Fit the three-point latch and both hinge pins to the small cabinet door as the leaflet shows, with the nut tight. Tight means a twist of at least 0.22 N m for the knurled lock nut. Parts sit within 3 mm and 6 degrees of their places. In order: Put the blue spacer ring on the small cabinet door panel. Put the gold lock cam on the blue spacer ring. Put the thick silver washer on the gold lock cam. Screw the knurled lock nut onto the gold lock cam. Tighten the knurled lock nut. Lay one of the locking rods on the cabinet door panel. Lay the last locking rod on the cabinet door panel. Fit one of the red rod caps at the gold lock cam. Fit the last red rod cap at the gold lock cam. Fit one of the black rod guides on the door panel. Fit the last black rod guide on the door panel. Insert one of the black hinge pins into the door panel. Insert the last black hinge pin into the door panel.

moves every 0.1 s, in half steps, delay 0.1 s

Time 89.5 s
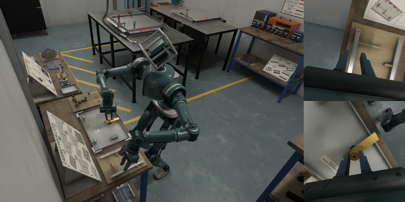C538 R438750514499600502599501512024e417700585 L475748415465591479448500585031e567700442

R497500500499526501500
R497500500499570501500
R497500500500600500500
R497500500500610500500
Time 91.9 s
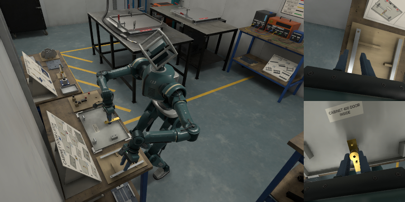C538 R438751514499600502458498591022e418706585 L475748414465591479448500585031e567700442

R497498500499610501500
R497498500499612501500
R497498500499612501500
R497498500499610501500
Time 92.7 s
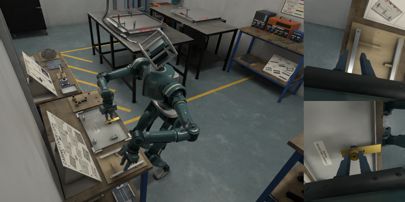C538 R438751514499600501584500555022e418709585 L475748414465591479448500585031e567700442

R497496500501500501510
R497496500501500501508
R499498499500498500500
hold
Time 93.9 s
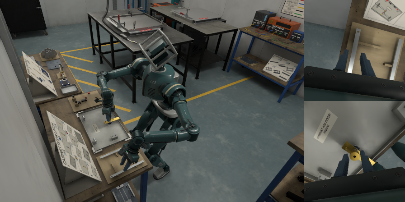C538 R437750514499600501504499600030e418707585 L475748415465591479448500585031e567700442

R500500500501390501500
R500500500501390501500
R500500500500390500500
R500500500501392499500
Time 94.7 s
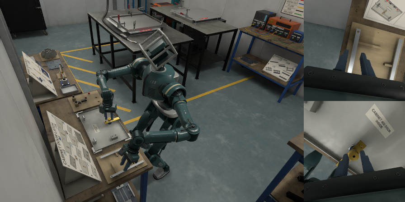C538 R437750514499600501400499495030e417704585 L475748414465591479448500585031e567700442

R500500500500390500500
R499500501500390500500
R500500500500392500500
R500500500501390499500
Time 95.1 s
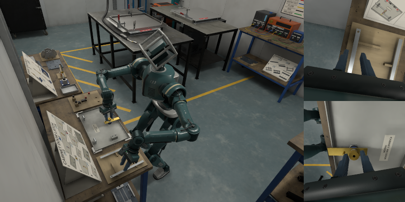C538 R437750514499600501436500423030e417703585 L475748415465591479448500585031e567700442

R500500500503390500500
R500500500500390500500
R500500500500390500500
R500500500500390500500
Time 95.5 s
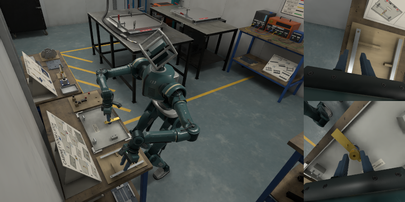C538 R437750514499600501514501401030e417702585 L475748414465591479448500585031e567700442

R500500500500390500500
R500500500501392501500
R500500500501390501500
R500500500501390499500
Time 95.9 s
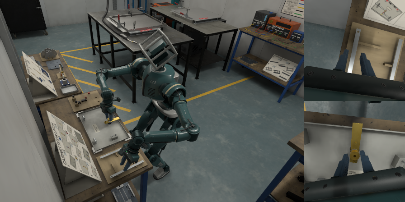C538 R437750514499600501582502443030e417701585 L475748415465591479448500585031e567700442

R500500500501398499500
R500500500500436500500
hold
hold
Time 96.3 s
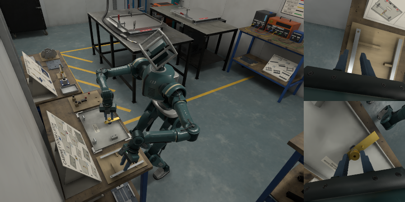C538 R437750514499600501600501508030e417701585 L475748415465591479448500585031e567700442

hold
R500500500500500500470
hold
hold
R497500500
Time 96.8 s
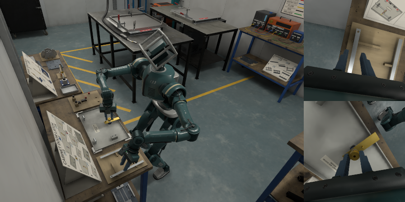C538 R438750514499600501600501510025e417701585 L475748415465591479448500585031e567700442

hold
hold
R497500500500526500500
R497500500500570500500
R497500500500600500500
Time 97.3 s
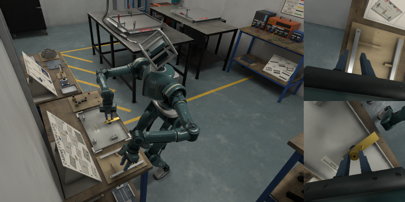C538 R438750514499600501600501502024e417701585 L475748415465591479448500585031e567700442

R497500500500608500500
R497498500500610500500
R497498500499612501500
R497498500499612501500
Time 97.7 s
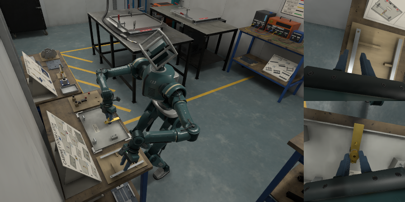C538 R438750514499600501573501432024e417701585 L475748415465591479448500585031e567700442

R497498500499612501500
R497498500500612500500
R497498500500612500500
R497498500499612501500
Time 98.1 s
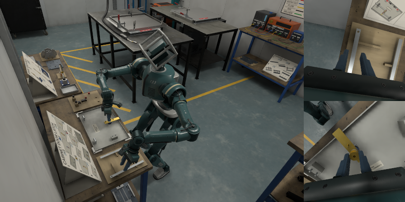C538 R438750514499600501499501400024e417702585 L475748414465591479448500585031e567700442

R497498500499612501500
R497498500499612501500
R497498500500612500500
R497498500500610500500
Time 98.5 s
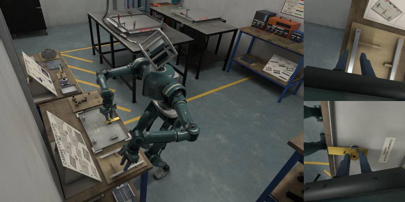C538 R438750514499600501426500433024e417703585 L475748414465591479448500585031e567700442

R497498500499610501500
R499498499499612501500
R497498497499612501500
R497498497499612501500e501510499
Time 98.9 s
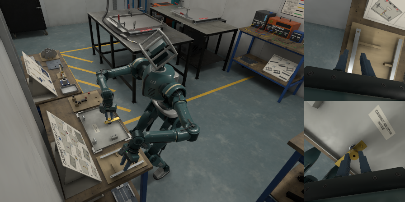C538 R438750514499600501400499508023e417703585 L475748415465591479448500585031e567700442

R496498499499614501500
R497498500500614500500
R499498501500614500500
R499500501500612500500
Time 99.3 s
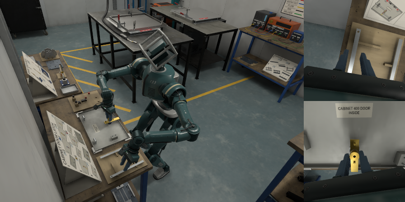C538 R437750514499600501439499579024e418705585 L475748414465591479448500585031e567700442

R500500500500610500500
R500500500500586500500
R500500500500544500500
hold
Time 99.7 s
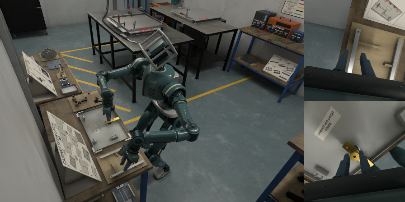C538 R437750514499600501510499599024e418707585 L475748415465591479448500585031e567700442

hold
R501500499500530500500
R500500497500556500500
R500500497500542500500
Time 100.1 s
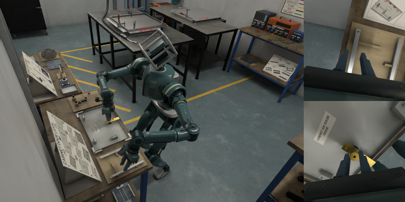C538 R437750514499600501519499598023e418707585 L475748415465591479448500585031e567700442

hold
hold
hold
R500500497497534500500
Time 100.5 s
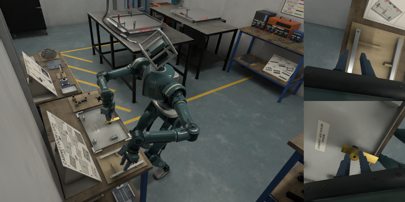C538 R437750514499600502541499591023e418707584 L475748415465591479448500585031e567700442

R500500497497560500500
R497500497500544500500
R497500497500518500500
hold
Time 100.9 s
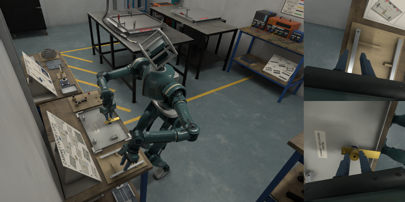C538 R437750514499600502564499577024e418708585 L475748415465591479448500585031e567700442

hold
R499500496499532501500
R499500496499558501500
R497500497499544501500
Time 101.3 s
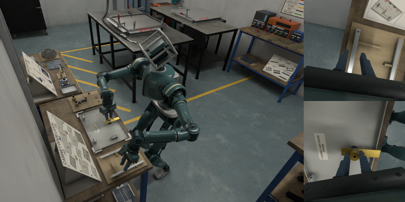C538 R437750514499600502572499569024e418708584 L475748415465591479448500585031e567700442

R497500497
hold
hold
R497500497499500501510 L496520499
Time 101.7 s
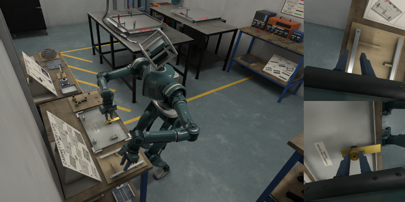C538 R438750514499600502584500554023e418708584 L475748415465591479448500585031e567700442

R497500497499500501507 L492538497
L492544497
L493536498
L496522499
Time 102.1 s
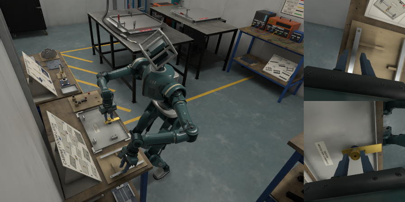C538 R437750514499600501584500554030e418708584 L474754414465591479448500585031e566702442

hold
hold
hold
hold
L500500500500500500469
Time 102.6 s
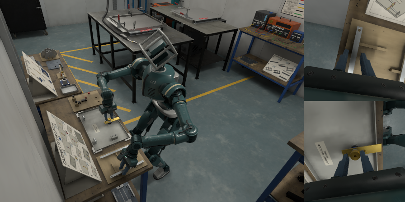C538 R437750514498600501584501554030e418708584 L473757414465591479448500585031e565703442

hold
hold
hold
hold
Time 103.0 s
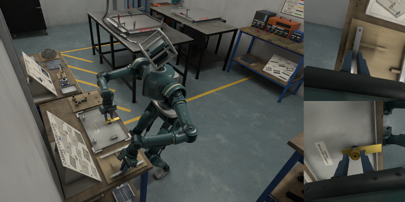C538 R437750514498600501584501554030e418708584 L473757414465591479448500585014e565703442

hold
R499498501 L500498500
R493486513500498500500 L500480503500502500500
R484472527500494500500e487476527 L497460508499506499500
R465474553500484506500e478466555 L490452527500518494500
R449482577500472511500e474474583 L482456545500530492500
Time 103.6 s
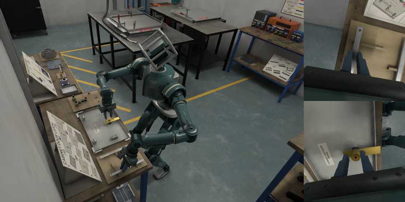C538 R435747517498600501583501556030e417706587 L473753415465591479449500586013e566702442

R442492589500466511500 L478468558500534492500
R440496591501466510500 L475482566502534490500
R439498592503466511500 L473490567503536492500
R439500592504466513500 L473494567502536493500
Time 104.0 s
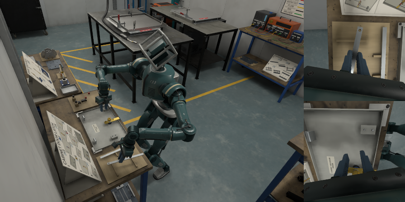C538 R423745535491600500567507574030e412702607 L468746426467594488472502596013e561700441

R442500592504466513500 L476498567501536496500
R440500591504466513500 L476500567503536494500
R440500591507466513500 L475500569503536494500
R440500591507466513500 L475500569503536497500e469494499
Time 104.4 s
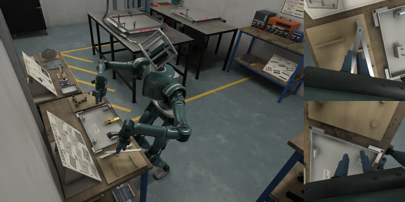C538 R410745555482598498545510589030e413702630 L463745441470595498499501600013e554701441

R440500591507466513500e536492595 L476500567504536499500
R439498592508466514500e541488586 L475498566503536500500
R440500591510466513500e545492581 L473500567503536500500
R440500591510466513500e551498579 L475500569503536500500
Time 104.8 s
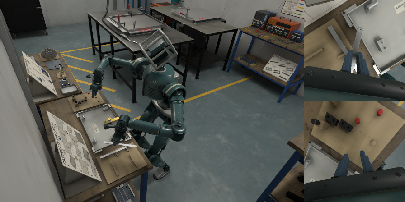C538 R397744576473596498520508598030e421700651 L457745456472596508526499596013e547700441

R440502591510468513500 L476498567504536501500
R443504585510470513500 L476500567504536501500
R456508564508476511500 L475500566504536504500
R471512539507484507500 L475500569504536504500
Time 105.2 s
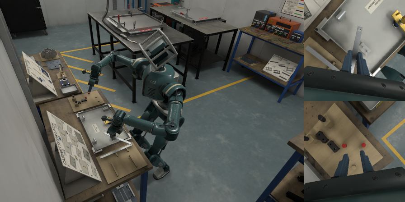C538 R384745595465594497495502600030e432699666 L452745471475595518552497585013e538701442

R487510518504492504500 L475500569506536506500
L475502566506536506500
L475504566504536507500
L476508565505534509500
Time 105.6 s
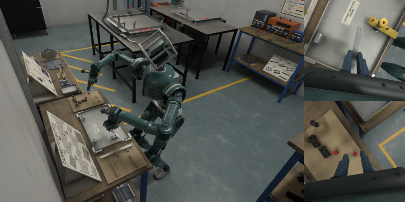C538 R380747601462592497488498599030e435699669 L446745486478593529573497568013e529703444

L482514551504526507500
L488520534504516504500
L494516517501508501500
L499510504
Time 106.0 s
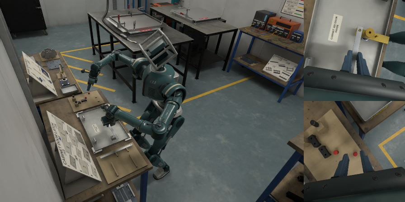C538 R380747601462592497488498599030e435699669 L442748497479591536586499552013e522706447

hold
hold
hold
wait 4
L501506499
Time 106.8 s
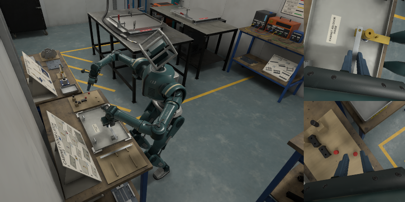C538 R380747601462592497488498599030e435699669 L442750497480591536586499551013e521707448

L501514499
L500518500
L500516500
L500516500
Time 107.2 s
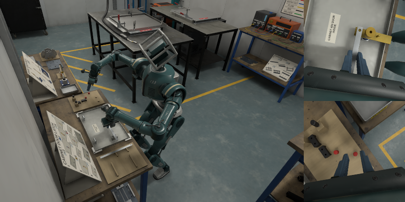C538 R380747601462592497488498599030e435699669 L442752497480591536586499551013e522708448

L500514500
L500508500
hold
hold
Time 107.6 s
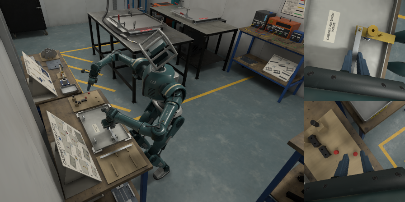C538 R380747601462592497488498599030e435699669 L442755497480591536586499551013e522709448

L500502500501500501517
hold
hold
hold
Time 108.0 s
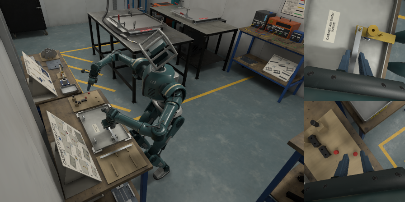C538 R380747601462592497488498599030e435699669 L442755497479591536586499551027e522709448

L501488499
L503472497499498499500
L507464490497488497500
L513466479496476493500
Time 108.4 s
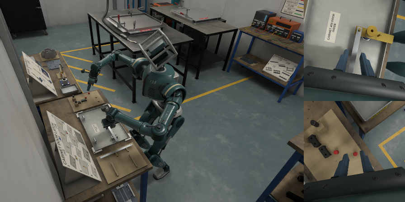C538 R380747601462592497488498599030e435699669 L442753497479591536586499551030e522708447

L518474469495466491500
L520484466496462493500
L523490464496462493500
L523492464496464493500
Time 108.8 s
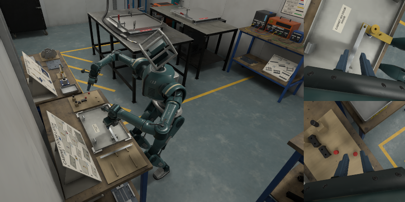C538 R380747601462592497488498599030e435699669 L446747491477593528572497570030e527704445

L523494464494464494500
L523496464496462496500
L525498462497462497500
L525498462497462497500
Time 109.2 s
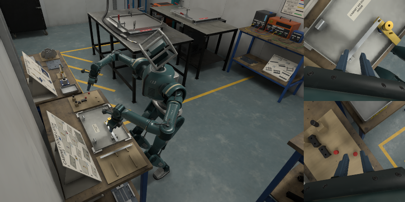C538 R380747601462592497488498599030e435699669 L451745483474595518549497587030e533702443

L523500464496462499500
L522500462496462499500
L523500461497464500500e531488495
L525500462499464501500
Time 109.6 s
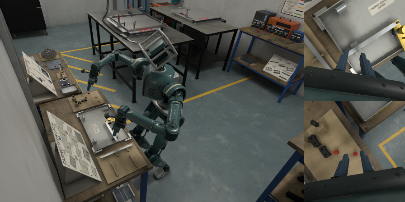C538 R380747601462592497488498599030e435699669 L456745475472596507522499598030e540701442

L523500464497462503500
L523502464497462503500
L523502464499462504500
L525502462497462506500
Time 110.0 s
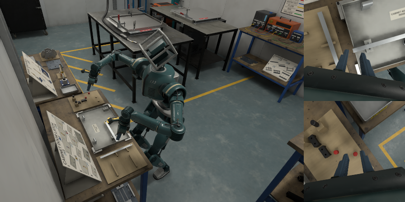C538 R380747601462592497488498599030e435699669 L461745467470595497493501600030e548699441

L525502462497462506500
L523504464498464507500
L519506465500466508500
L516510471500468508500
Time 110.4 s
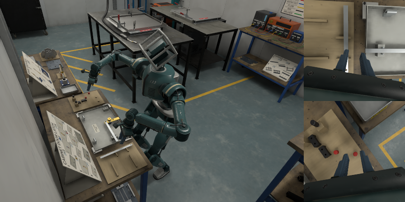C538 R380747601462592497488498599030e435699669 L467746459468594486465502594030e555700441

L510510479500476506500
hold
L501502499
hold
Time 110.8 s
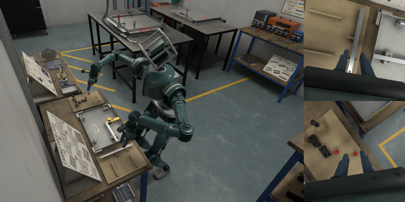C538 R380747601462592497488498599030e435699669 L469748454467592481450500586030e559701441

hold
L496520499
L492538497
L492544497
L494538497
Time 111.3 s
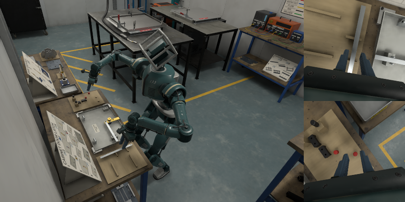C538 R380747601462592497488498599030e435699669 L468752454467592481450500586030e558702441

L496522499499498501500
hold
L500502500500500500500
hold
